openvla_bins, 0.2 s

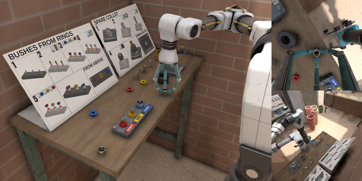R 131 -1 1027, -1 84 54, -3 54 -84, 21, tips 0 -18 199, 14 8 200, -15 9 200. Base. Camera 573, 0 -84 -54

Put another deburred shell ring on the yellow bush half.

128 120 122 128 128 128 10 128 128 128 128 128 128 128 128 128 128 128 128
